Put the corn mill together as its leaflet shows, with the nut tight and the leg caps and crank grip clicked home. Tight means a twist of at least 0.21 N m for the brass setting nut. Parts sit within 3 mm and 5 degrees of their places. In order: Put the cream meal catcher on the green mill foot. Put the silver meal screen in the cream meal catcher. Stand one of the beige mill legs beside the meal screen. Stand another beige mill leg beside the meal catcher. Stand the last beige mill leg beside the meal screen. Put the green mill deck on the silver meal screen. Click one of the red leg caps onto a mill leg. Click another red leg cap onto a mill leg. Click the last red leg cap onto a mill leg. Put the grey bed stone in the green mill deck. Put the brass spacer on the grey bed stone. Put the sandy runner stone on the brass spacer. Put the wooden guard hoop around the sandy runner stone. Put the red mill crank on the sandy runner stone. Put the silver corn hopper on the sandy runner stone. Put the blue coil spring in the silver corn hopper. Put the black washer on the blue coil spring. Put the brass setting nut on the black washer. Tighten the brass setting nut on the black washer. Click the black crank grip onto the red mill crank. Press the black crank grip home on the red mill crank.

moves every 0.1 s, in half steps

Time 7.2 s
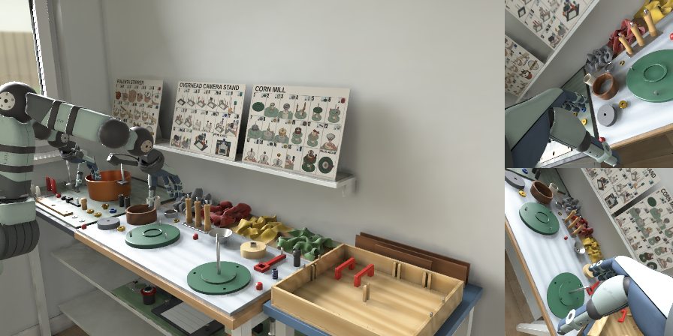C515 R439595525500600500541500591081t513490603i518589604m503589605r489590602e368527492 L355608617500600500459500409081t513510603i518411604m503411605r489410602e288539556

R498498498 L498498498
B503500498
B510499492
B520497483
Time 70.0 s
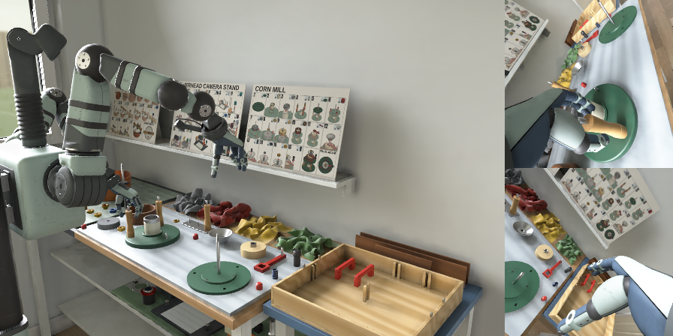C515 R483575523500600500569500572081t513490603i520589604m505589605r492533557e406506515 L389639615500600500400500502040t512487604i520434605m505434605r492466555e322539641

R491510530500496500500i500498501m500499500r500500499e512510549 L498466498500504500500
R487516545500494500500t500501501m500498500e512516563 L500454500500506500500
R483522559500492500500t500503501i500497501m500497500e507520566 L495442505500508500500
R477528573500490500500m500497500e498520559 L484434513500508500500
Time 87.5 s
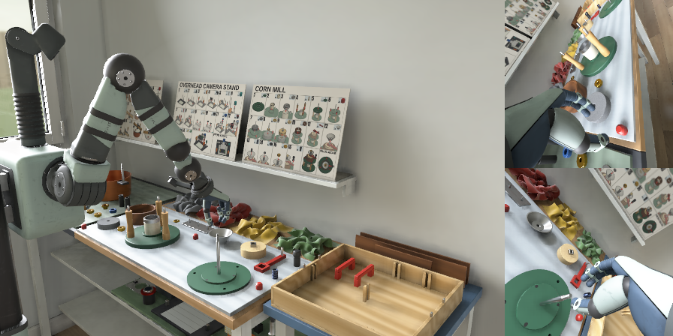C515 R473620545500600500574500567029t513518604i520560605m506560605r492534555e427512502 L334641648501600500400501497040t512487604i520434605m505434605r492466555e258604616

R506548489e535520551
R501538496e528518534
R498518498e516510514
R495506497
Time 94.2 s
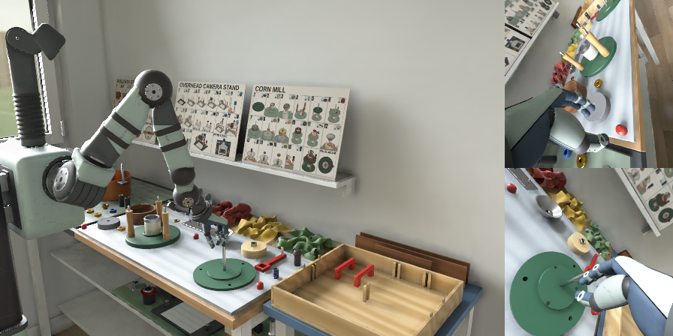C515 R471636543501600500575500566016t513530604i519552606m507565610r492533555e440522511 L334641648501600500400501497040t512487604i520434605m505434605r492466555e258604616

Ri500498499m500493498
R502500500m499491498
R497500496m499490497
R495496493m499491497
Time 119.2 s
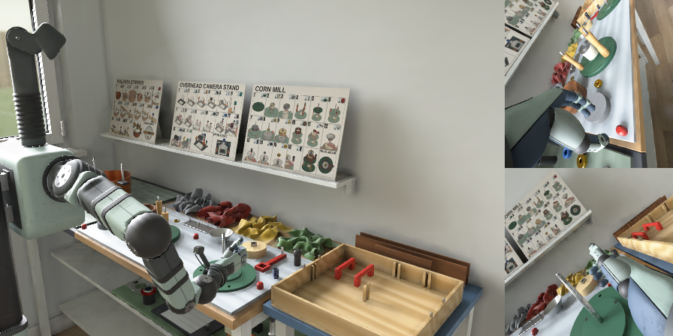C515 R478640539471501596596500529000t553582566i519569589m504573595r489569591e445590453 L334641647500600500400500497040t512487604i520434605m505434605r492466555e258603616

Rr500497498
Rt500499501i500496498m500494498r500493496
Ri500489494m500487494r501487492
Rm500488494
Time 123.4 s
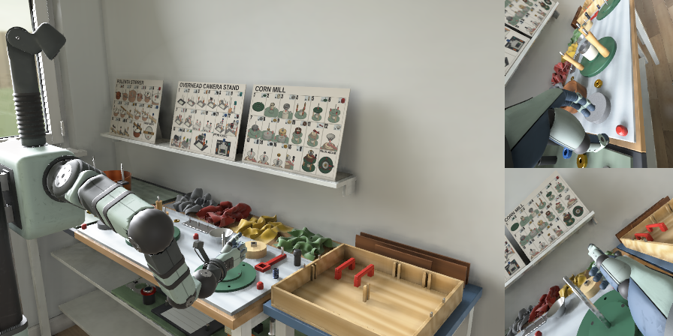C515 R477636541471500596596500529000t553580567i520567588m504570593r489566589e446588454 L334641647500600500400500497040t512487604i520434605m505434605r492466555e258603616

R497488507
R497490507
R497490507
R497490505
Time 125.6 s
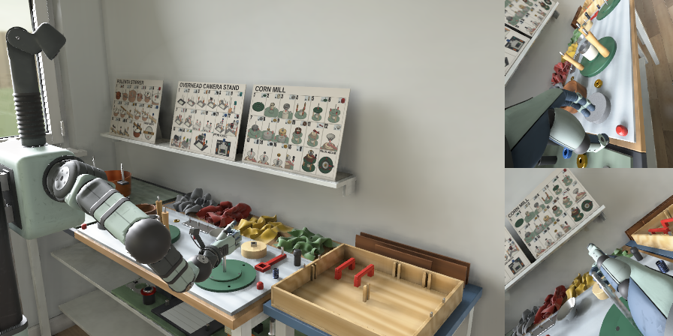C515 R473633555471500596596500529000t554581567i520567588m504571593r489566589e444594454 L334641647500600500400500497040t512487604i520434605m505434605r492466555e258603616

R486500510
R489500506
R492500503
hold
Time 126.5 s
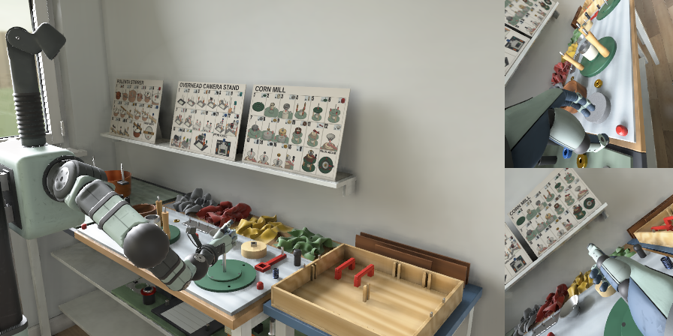C515 R471633557471500596596500529000t554581567i519559583m504561589r490557584e444596453 L334641647500600500400500497040t512487604i520434605m505434605r492466555e258603616

Ri500491493m500490492r500490492
Ri500492492m500491491r500492492
Ri500493492m500492491r500492491
Ri500494492m500493491r500494491
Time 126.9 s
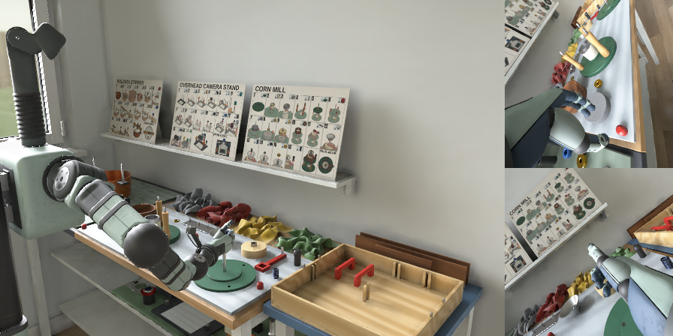C515 R471634557471500596596500529000t554581567i519549574m504551578r490547574e444596453 L334641647500600500400500497040t512487604i520434605m505434605r492466555e258603616

Ri500495491m500494491r500495491
Ri500495491m500494490r500495491
Ri500495491m500494490r500495490
Ri500495491m500495489r500495490
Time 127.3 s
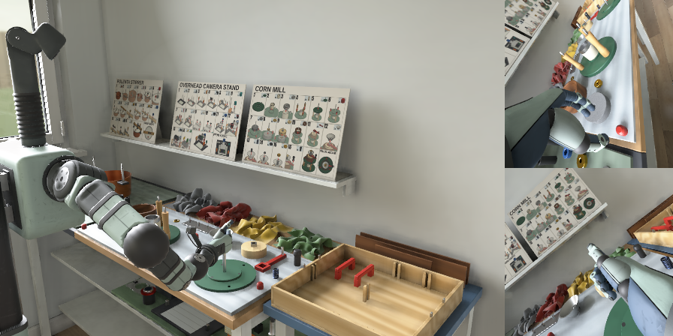C515 R471634557471500596596500529000t554581567i519543563m504543566r490541562e444596453 L334641647500600500400500497040t512487604i520434605m505434605r492466555e258603616

Ri500498496m500498496r500498496
Rt499500500i501500500
Rt498501500i500500499m500500499r500500499
Rt497501500
Rt497502499m500500497r500500498
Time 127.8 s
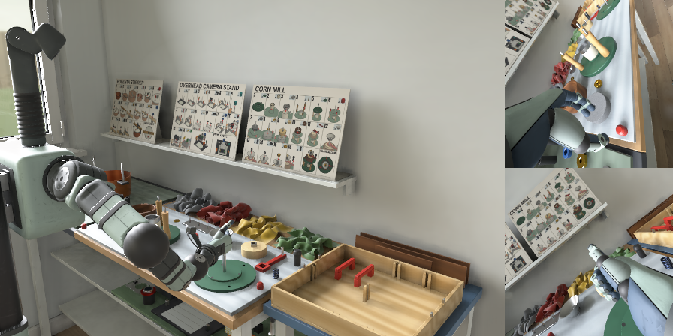C515 R471633557471500596596500529000t553581567i519542559m504542561r490539558e444596453 L334641647500600500400500497040t512487604i520434605m505434605r492466555e258603616

Rt497501499i500500497m500500496r500500497
Rt497501499i500500497
Rt497501500i500500496m500500496r500500497
Rt496501500i500500496m500500496r500500497
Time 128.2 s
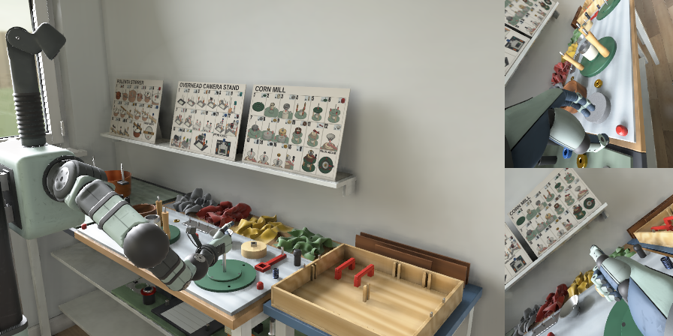C515 R471633557471500596596500529000t549583566i519542556m504542557r490539555e444596453 L334641647500600500400500497040t512487604i520434605m505434605r492466555e258603616

Rm500500496r500500497
Rt498501499i500501497m500501496r500500497
Ri500501497m500501496r500501497
Ri501501497r500501497
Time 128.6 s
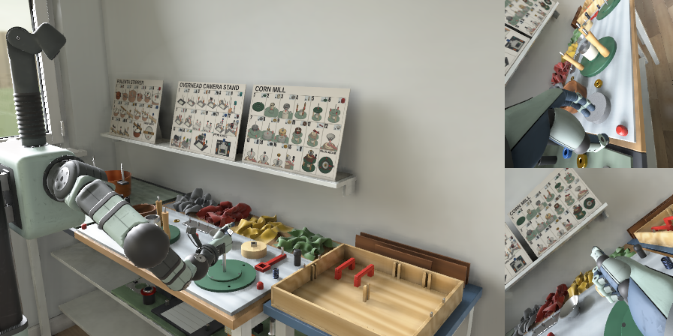C515 R471633558471500596596500529000t546584565i519542553m504542553r490540551e444596453 L334641648500600500400500497040t512487604i520434605m505434605r492466555e258603616

Rt499500500i501501497m500501496r500501497
Ri501501497m500501496
Ri500501497m500501496r500501497
Ri500501497m500501496r500501497
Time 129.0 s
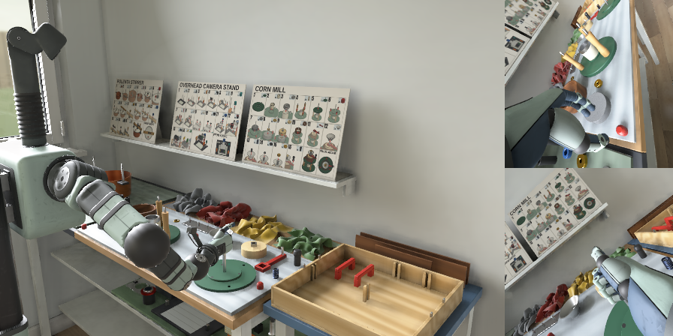C515 R471633558471500596596499529000t545584565i520541550m504540550r490540550e444596454 L334641648500600500400500497040t512487604i520434605m505434605r492466555e258604616

Ri500501497m500501496
Ri500501497r500501497
R495498495i500501497m500501496r500501497
R495496495i500501497
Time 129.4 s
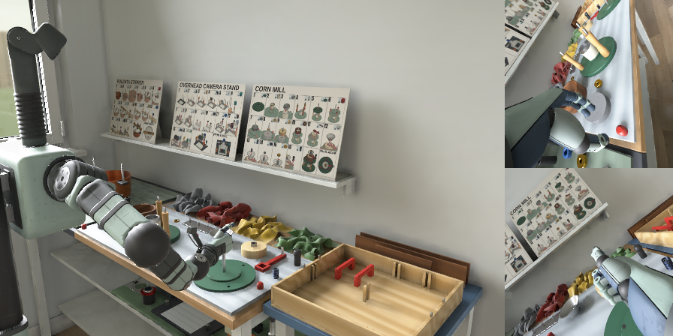C515 R471633558471500596596499529000t545584565i519540549m504539548r490539548e444596454 L334641648500600500400500497040t512487604i520434605m505434605r492466555e258604616

R495492497m500502496r500501497
R496490499
R498488498m500502497r499501497
R498488498r499501497
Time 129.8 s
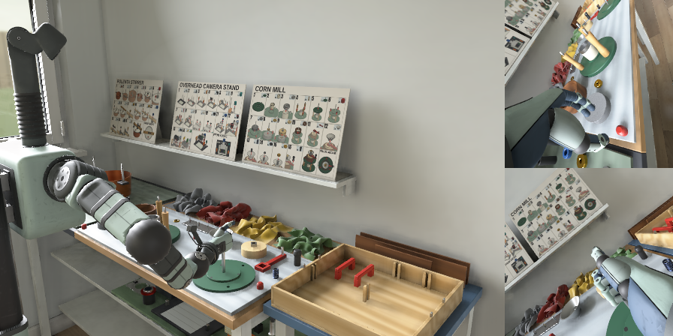C515 R471632558471500596596499529000t545584565i519540548m504538545r490538547e445594454 L334641647500600500400500497040t512487604i520434605m505434605r492466555e258604616

R498490498
R498492498r500501497
Rr500501497
R495494497500502500500
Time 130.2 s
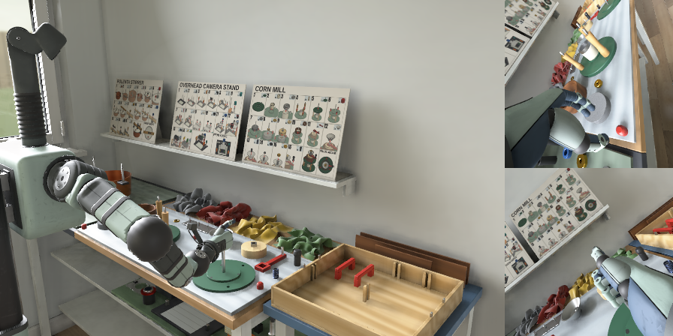C515 R471631558471500596596499529000t545584565i519539548m504538545r489537545e445593454 L334641647500600500400500497040t512487604i520434605m505434605r492466555e258604616

R495496497r500501497
hold
hold
Rr500501497
hold
hold
Rr500502497
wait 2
R493498497t501500500i500500499m500500499r500500501
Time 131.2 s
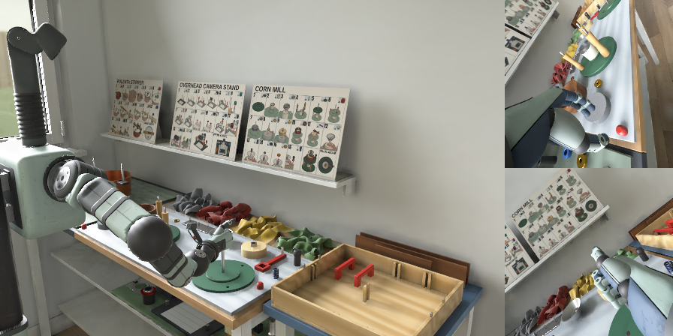C515 R471630558471500596596499529000t545584565i519539547m504538545r490537543e445593454 L334641648500600500400500497040t512487604i520434605m505434605r492466555e258604616

R491498495t504499501i499500516m500499517r500499518
R489498496t506498501i499514535m500513539r500513538
R489500496t506497501i500526538m500530545r499527542
Rt506497501m500531532r499527528
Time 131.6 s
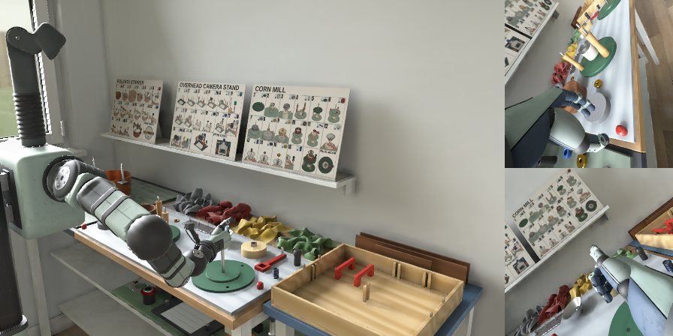C515 R470630557471500596596499529000t550582566i518547578m504545580r490544578e445592454 L334641647500600500400500497040t512487604i520434605m505434605r492466555e258604616

Ri501517509r499518511
R500498500i501509503m500512504r499510503
Rr500506501
hold
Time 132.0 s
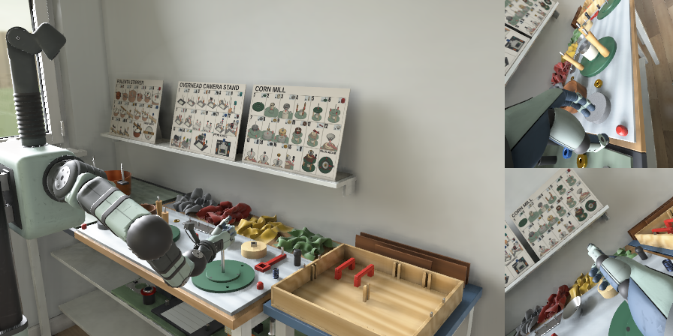C515 R470630557472500596596500528000t554580567i519566588m504569593r489564589e445592454 L334641647500600500400500497040t512487604i520434605m505434605r492466555e258603616

hold
hold
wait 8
R503498491
R506498485
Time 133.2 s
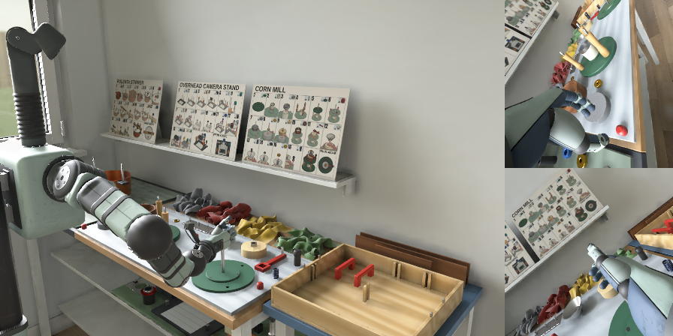C515 R470630557472500596596500528000t554580567i520567588m504571594r489566589e446591454 L334641647500600500400500497040t512487604i520434605m505434605r492466555e258603616

R511500480
R514500475
R514504473
R512512474
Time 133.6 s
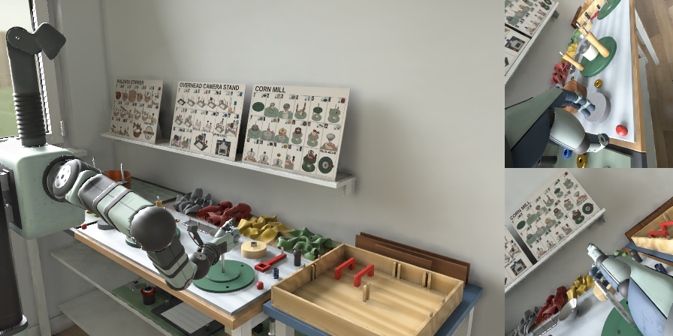C515 R473631552472500596596500528000t554580567i520567588m504571594r489566589e447587455 L334641647500600500400500497040t512487604i520434605m505434605r492466555e258603616

R508518474
R508522474
R506522477
R509522478
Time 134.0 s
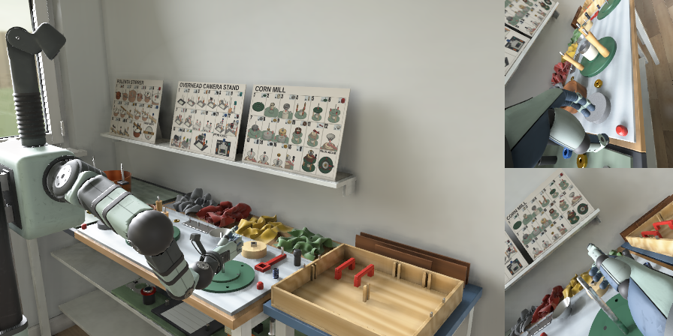C515 R475635547472500596596500528000t554580567i520567588m504571594r489566589e446590454 L334641647500600500400500497040t512487604i520434605m505434605r492466555e258603616

R509524478
R509522478
R505518481
R504514487
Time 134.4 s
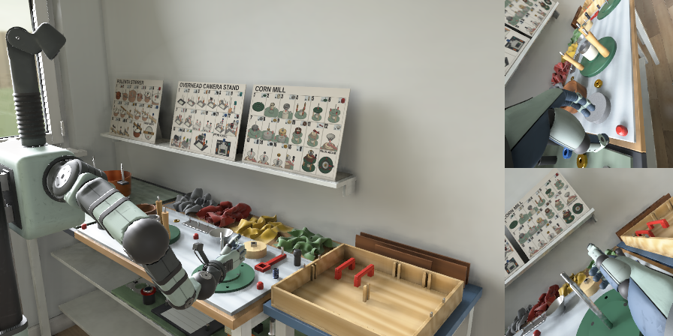C515 R477640543472500596596500528000t554580567i520567588m504571594r489566589e444593453 L334641647500600500400500497040t512487604i520434605m505434605r492466555e258603616

R501508492
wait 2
R498498500
hold
Rt506493505i500503505m500501501r500499500
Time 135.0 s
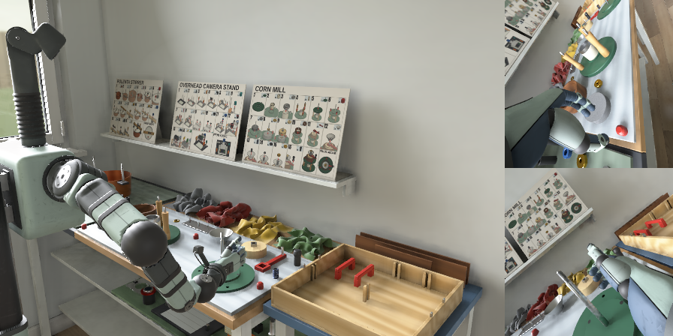C515 R477641543472500596596500528000t554580567i520567588m504571594r489566589e443594452 L334641647500600500400500497040t512487604i520434605m505434605r492466555e258603616

Rt509470520i500509513m500505505r500491497
Rt496443534i500517516m500511509r501477487
Rt465425533i500518510m501516510r502471477
Rt452436519i500511503m501511506r502478473
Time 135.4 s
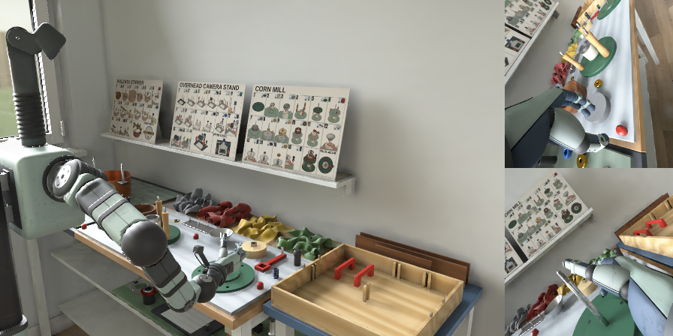C515 R477641543472500596596500528040t555531599i520585605m505582603r490545577e443594452 L334641647500600500400500497040t512487604i520434605m505434605r492466555e258603616

Rt463459505m501508503
Rt482480498i500501500r501497491
Rt492492498r500499495
Rt494502500i500498501m500498500
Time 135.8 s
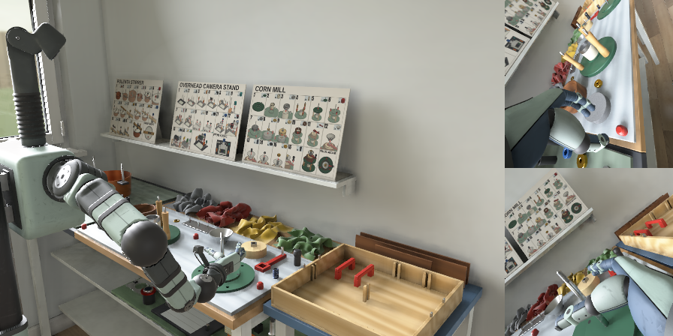C515 R477641543472500596596500528081t517490604i520589604m505590605r491534558e443594452 L334641647500600500400500497040t512487604i520434605m505434605r492466555e258603616

R498500500i500496501m500495500
R496500503t498511503i500495502r500500498
R495498505t499500500i500499500m500499500r501500499
R495498507500502502500t500501500i500497500m500498500
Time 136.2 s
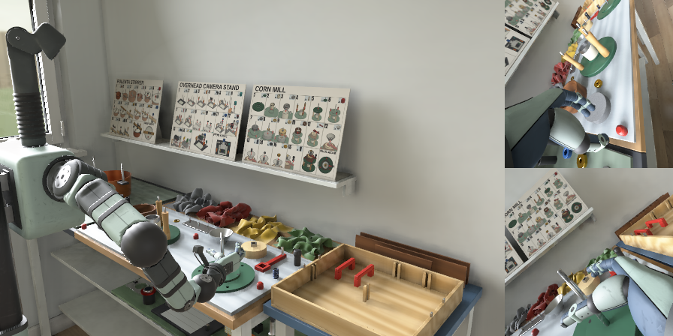C515 R477641543472500596596500528075t513497605i520584606m505585605r491534555e443595452 L334641647500600500400500497040t512487604i520434605m505434605r492466555e258603616

R495500507t500502499i500495500m500495500
R495500507500500500500t500508500i500491500m500491500
R497500505t500509500i500490500m500489500
R496498503t500507499i500490500m500489500
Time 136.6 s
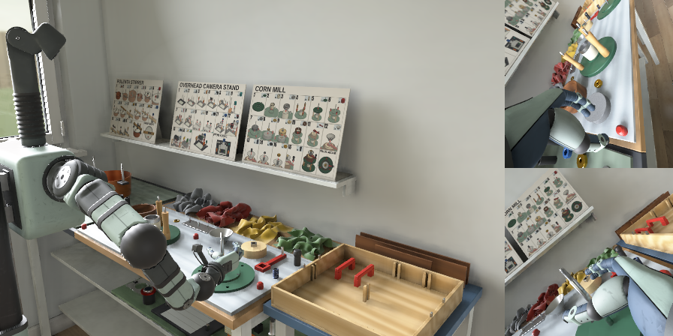C515 R476641545472500596596500528061t513503605i520576606m505577605r492534555e443596452 L334641647500600500400500497040t512487604i520434605m505434605r492466555e258603616

Rt500508500i500490500m500489500
R498498500t500509500i500490500m500489500
Rt500510500i500490500m500489500
Rt500509500i500495500m500495500
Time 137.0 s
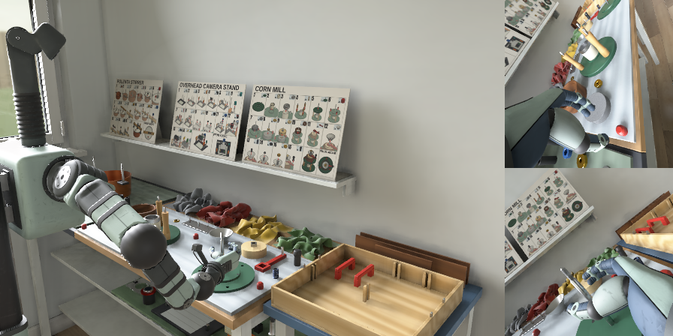C515 R476641545472500596596500528039t513512605i520564606m505564606r492534555e443596452 L334641647500600500400500497040t512487604i520434605m505434605r492466555e258603616

Rt500508500i500495500m500495500
Rt500509498i500492498m500493498
Rt500501500i500498500m500498500
Rt500503499i500498499m500499499
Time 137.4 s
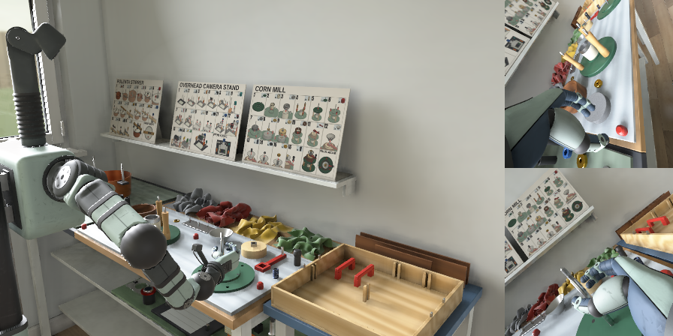C515 R476641545472500596596500528025t513521604i520557605m505558605r492534555e443596452 L334641647500600500400500497040t512487604i520434605m505434605r492466555e258603616

Rt500499501i500500501m500500501
Rt500504500i500496500m500496500
Rt500504500
Rt500506500i500495500m500495500
Rt500505500i500495500m500495500
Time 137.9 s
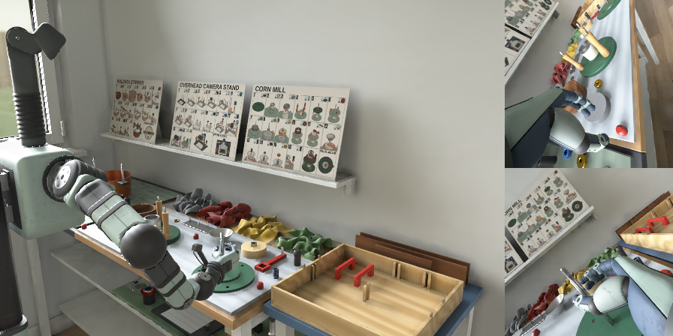C515 R476641545472500596596500528016t513525605i520553605m505554605r492534555e443596452 L334641647500600500400500497040t512487604i520434605m505434605r492466555e258603616

Rt500504500i500495500
Rt500505500i500495500m500495500
Rt500505500i500499500m500495500
R498500498t500505500m500499500
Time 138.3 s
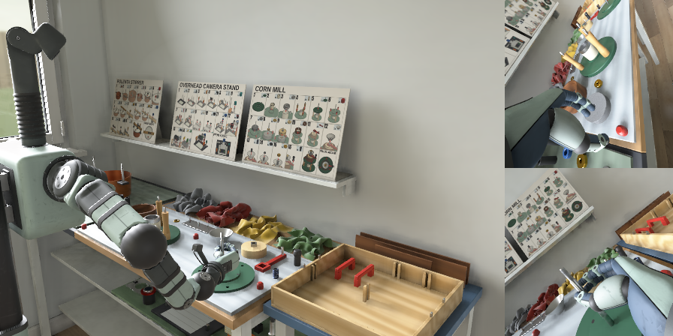C515 R476641545472500596596500528008t513530605i520550606m505550606r492534555e443596452 L334641647500600500400500497040t512487604i520434605m505434605r492466555e258603616

Rt500506498i499495498m500497498
Rt502520491i498487495m499490494r500500498
Rt504531482i496481491m499483490
Rt505534479i496479490m499481489r500500497
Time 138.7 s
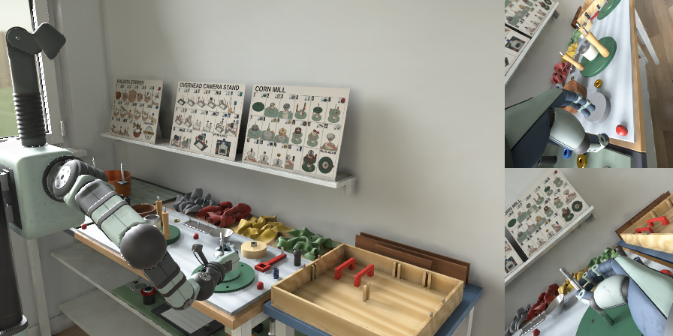C515 R476641545472500596596500528004t513532604i522548605m504549605r492534554e442596452 L334641647500600500400500497040t512487604i520434605m505434605r492466555e258603616

Rm500482490
Rm501484491r499500498
Rr499500498
Rt504525484i497485493m500487492r500500498
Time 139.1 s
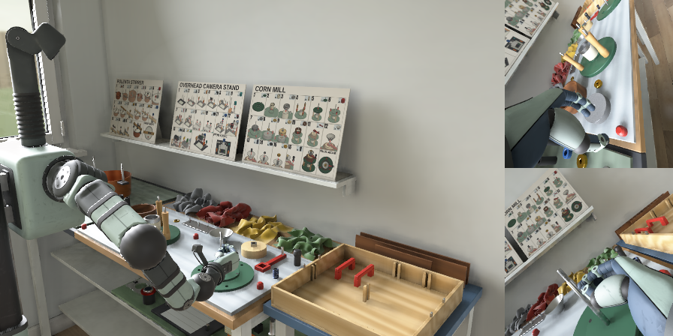C515 R476641545472500596596500528000t513543600i519544604m505542601r491534551e442596452 L334641647500600500400500497040t512487604i520434605m505434605r492466555e258603616

Rt504519488i497486494m500491496r500500498
R498496498496502499500t502513493i498490496m500495498r501500500
R499494492494504499500t501498501i499498499m500502501r500500503
R501492484489506498500t500483505i500508501m501512504r500499505
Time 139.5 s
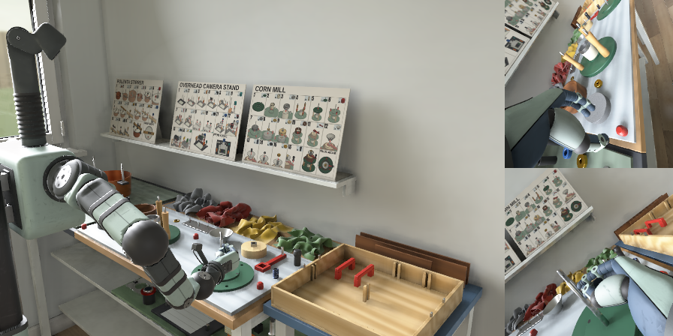C515 R476641544474502596596501526000t513543600i520544604m504540601r492534551e444593453 L334641647500600500400500497040t512487604i520434605m505434605r492466555e258603616

R503492479485508496500t499487505i500504501m501508504r500500505
R504492477485510494500t499485504i500505500m501510503r500500503
R504492477485510496500t500494501i500502500m501503501
R503494479488508498500t500494500i500505500m500505500
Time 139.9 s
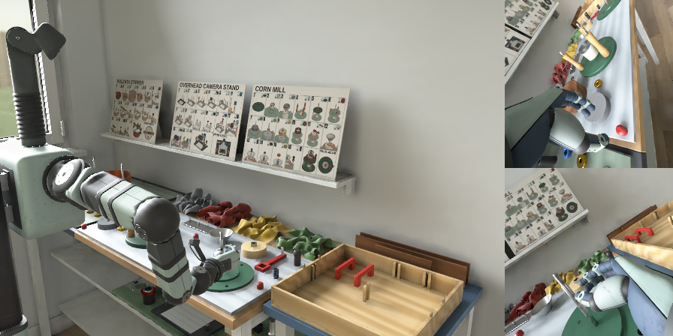C515 R478640540480513597598501520009t512529604i520550605m505550605r492534555e450582457 L334641647500600500400500497040t512487604i520434605m505434605r492466555e258603616

R502494486491506497500t500492500i500507500m500507500
R501496492t500490500i500510500m500510500
Rt500488500i500511500m500511500
Rt500491500i500509500m500509500
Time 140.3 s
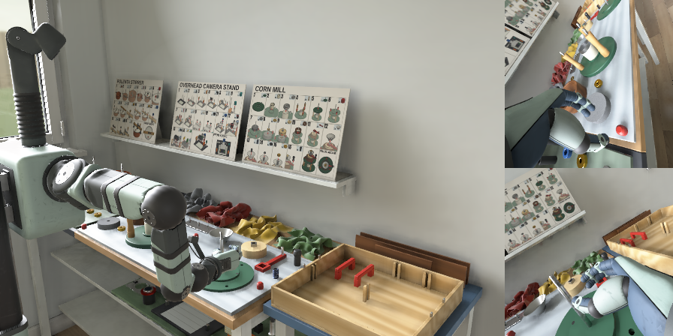C515 R478639538483517597598500518028t513519604i520560605m505560605r492534555e452578460 L334641647500600500400500497040t512487604i520434605m505434605r492466555e258603616

Rt500494500
hold
hold
R500498498498500502500 L506490501500496500500e499486506
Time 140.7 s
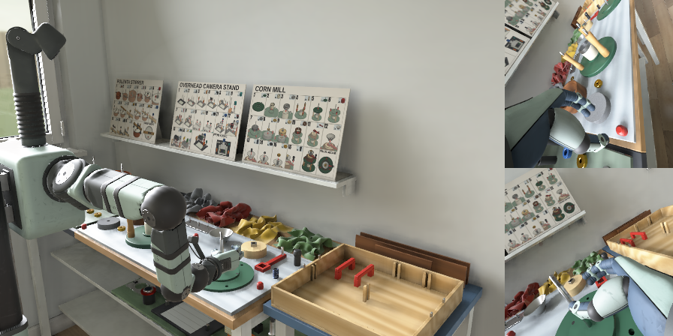C515 R478639538483517597598500518039t512514604i520565605m505565605r492534555e452578460 L334641647500600500400500497040t512487604i520434605m505434605r492466555e258603616

R500498498495500505500 L519480503500492500500e496470515
R502498498493502507500 L531470505500486500500e500452526
R503498495489504510500 L544460507500482500500e508446537
R505498495488504512500 L555448511500476500500
